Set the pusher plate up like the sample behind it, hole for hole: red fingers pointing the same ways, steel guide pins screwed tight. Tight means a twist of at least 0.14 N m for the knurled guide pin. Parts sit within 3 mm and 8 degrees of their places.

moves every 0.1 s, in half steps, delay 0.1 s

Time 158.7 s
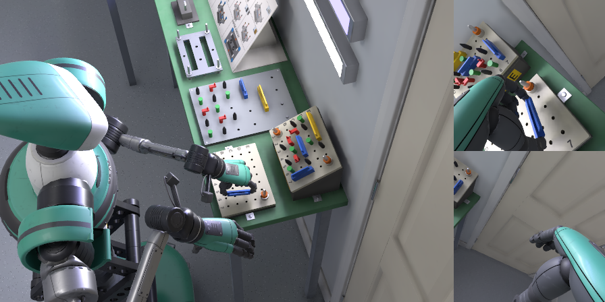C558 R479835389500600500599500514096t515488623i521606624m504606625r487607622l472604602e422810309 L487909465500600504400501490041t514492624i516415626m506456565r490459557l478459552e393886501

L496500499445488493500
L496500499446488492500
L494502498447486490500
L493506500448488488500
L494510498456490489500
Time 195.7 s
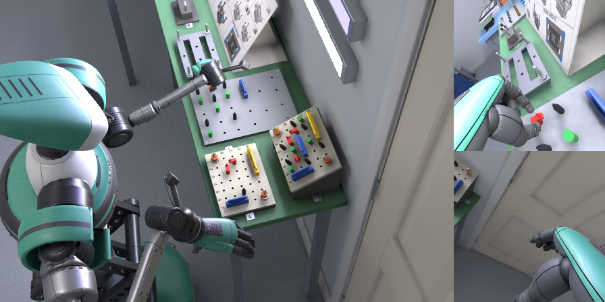C558 R479835389500600500599500514096t515488623i521606624m504606625r487607622l472604602e422810309 L465912567498600506530506405006t515468624i515438625m506457574r490460566l478461559e397884506

Li500505500
Lt500497500i500505500
Lt500499500i500501500
Lt501495498i501504498r500500499
Lt501491497i501508497m500500497r500500497l501500498
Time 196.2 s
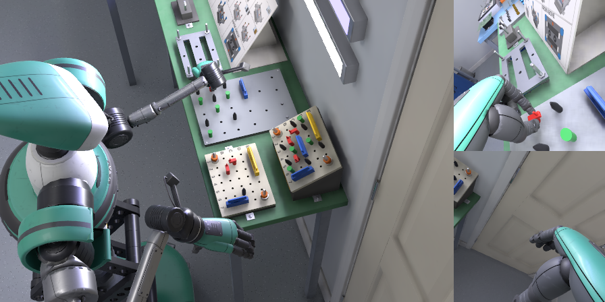C558 R479835389500600500599500514096t515488623i521606624m504606625r487607622l472604602e422810309 L465913567499600506530506405000t515464625i516442626m506456574r490460566l478461559e397885505

Lt502488496i502510496
L500498500t501489496m500500497r500500497l501499497
L500486500i502510496m500500497r500500497
L500468500m500500497l501500498e503496512
L500446500m500500497r500500497l500500498
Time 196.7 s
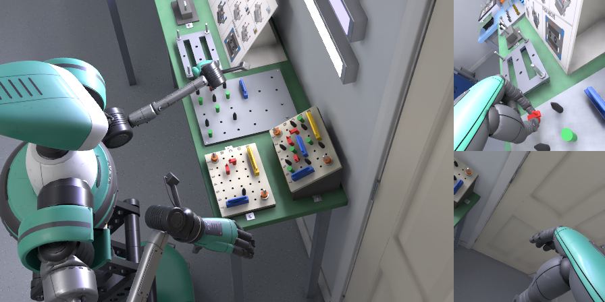C558 R479835389500600500599500514096t515488623i521606624m504606625r487607622l472604602e422810309 L465912567499600506530506405000t515462624i516442625m506456570r490460562l479460556e397885506

L501434496499500502500
L505438474499506504500i501510497m500500497r500499497l500500498
L510452447498514506500
L515472418497528508500m500500497r500499498l500499498
L518484401496542509500
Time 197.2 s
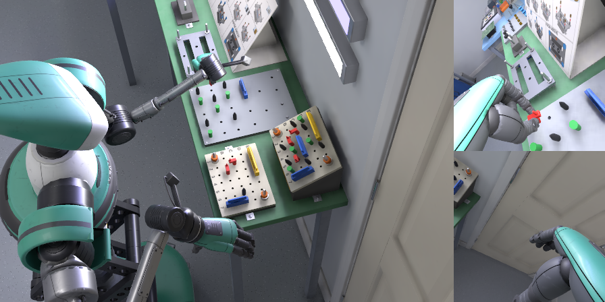C558 R479835389500600500599500514096t515488623i521606624m504606625r487607622l472604602e422810309 L467898560496600506523506403000t515462624i516442625m506456566r490459558l479460553e399884507

L520494392494552508500m500500497r500499498l500499498e472510484
L519498389492558507500
L519502389494560505500
L521502390493560502500m500499499r499498499l500499499
L521500390493558500500
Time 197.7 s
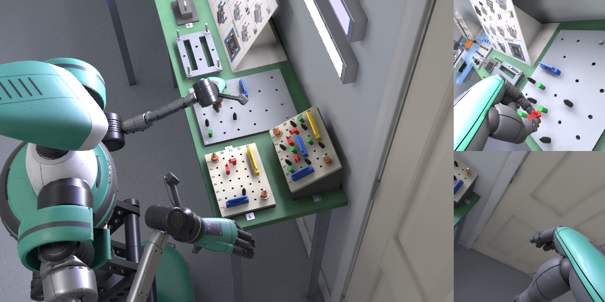C558 R479835389500600500599500514096t515488623i521606624m504606625r487607622l472604602e422810309 L472897532492600505476503403000t515462624i516442625m506456563r490458556l478459551e393886503

L518500391493558500500e478500503
L518500391494558498500e480498513
L517500392492558497500e484500508
L518502391494558495500
L518504391495560494500
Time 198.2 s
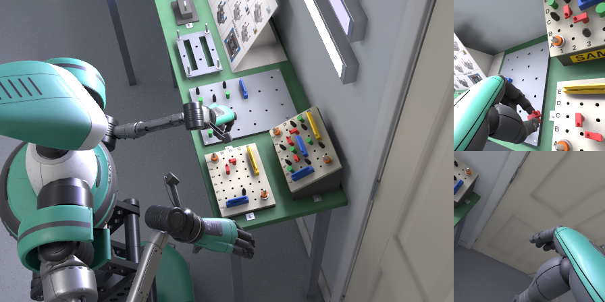C558 R479835389500600500599500514096t515488623i521606624m504606625r487607622l472604602e422810309 L477897504495600503431499427000t515462624i516442625m506455562r489457556l478458550e388886502

L518512391497558490500
L518518393497556490500
L517532402497544490500
L513542417499532492500
L508546446500518493500
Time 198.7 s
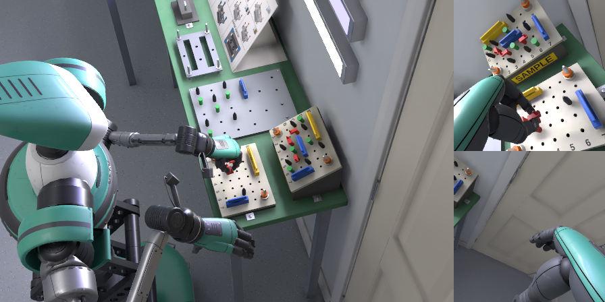C558 R479835389500600500599500514096t515488623i521606624m504606625r487607622l472604602e422810309 L481902478503600503406504465000t515462624i516442625m506455562r489457556l478458550e385887501

L505538474
L502522494
L500508500
L500500503498500499500
hold
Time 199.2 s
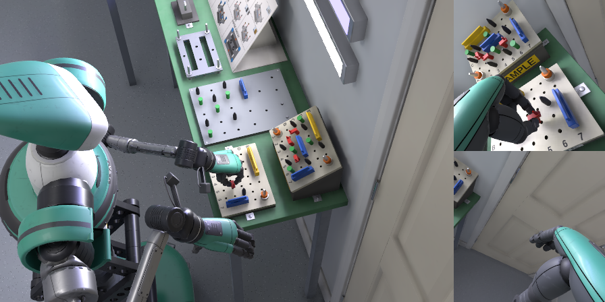C558 R479835389500600500599500514096t515488623i521606624m504606625r487607622l472604602e422810309 L482908472505600503405506470000t515462624i516442625m506455562r489457556l478458550e383887500

hold
L500500500
L500502500
L498506499500502500500
L498508499
L500510500
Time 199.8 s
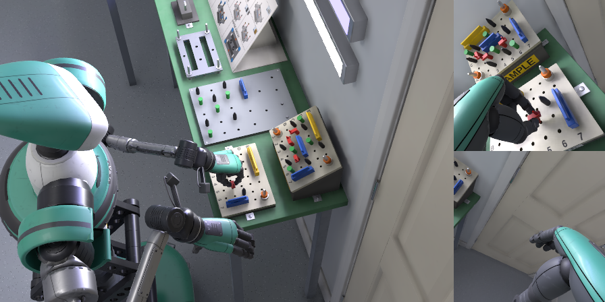C558 R479835389500600500599500514096t515488623i521606624m504606625r487607622l472604602e422810309 L482909472506600502405506471000t515462624i516442625m506455562r489457556l478458550e383887501

L500512500
L500512500
L500510500
hold
hold
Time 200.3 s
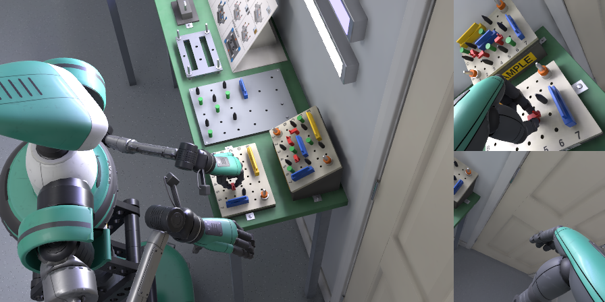C558 R479835389500600500599500514096t515488623i521606624m504606625r487607622l472604602e422810309 L482912472506600502405506471000t515462624i516442625m506455562r489457556l478458550e382887501

hold
L500500500500502500500t501493498i501508497
Lt500498499i500502499
L499498502500502500500t500501500i500499500
Lt500501500i500498500
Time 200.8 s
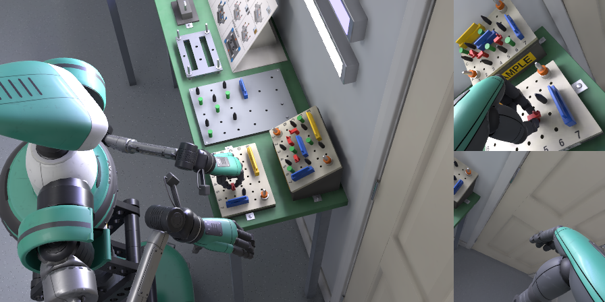C558 R479835389500600500599500514096t515488623i521606624m504606625r487607622l472604602e422810309 L482912472506600502404506472000t515463624i516442625m506455562r489457556l478458550e382887501

L500498500t500502500i500498500
L503496500t500502500i499498500
L503482500t500502500i499498500e509498504
L500466503t500503500m500500502r500501502l500501501e512498507
L502460524t501503500i500498500m500501507r500502506l501502505
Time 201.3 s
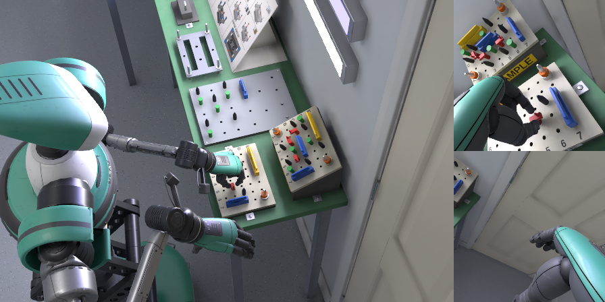C558 R479835389500600500599500514096t515488623i521606624m504606625r487607622l472604602e422810309 L482909472506600502404506472004t515466624i515438625m506455562r489457556l478458550e382887502

L505464549499500502500t501503500m500501505r500502504l501502504
L509478587498500506500m500501508r500502507l501502506
L513492618500502507500l500500503
L514500637498502506500m500500505r500501505l500500503
L513500641498502506500
